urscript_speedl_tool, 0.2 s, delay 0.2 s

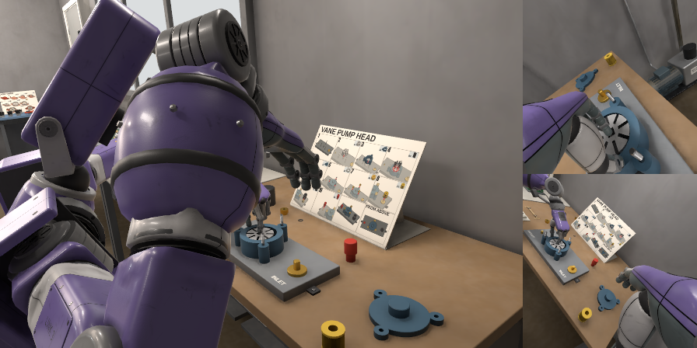R -4 193 475, 0 100 -1, 59 1 81, 96, tips 16 -32 111, 21 125 112, 4 125 113, -13 126 109. L -50 433 942, -1 100 2, -58 -2 81, 20, tips 15 -23 124, 15 -72 125, 7 -44 67, -10 -41 61. Base. Camera 517, -2 30 95, 100 7 0

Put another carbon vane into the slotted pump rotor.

speedl(in_tool([0.000, 0.000, 0.000, 0.00, 0.00, 0.00]), a=5) # right
rq_move(0) # right
set_thumb([0.000, 0.000, 0.000]) # right
set_index([0.000, 0.000, 0.000]) # right
set_middle([0.000, 0.000, 0.000]) # right
set_ring([0.000, 0.000, 0.000]) # right
speedl(in_tool([-0.003, 0.084, -0.045, 0.01, -0.03, -0.37]), a=5) # left
rq_move(209) # left
set_thumb([0.000, 0.000, 0.000]) # left
set_index([0.000, 0.000, 0.000]) # left
set_middle([0.000, 0.000, 0.000]) # left
set_ring([0.000, -0.001, 0.005]) # left
set_base([0.000, 0.000, 0.00])
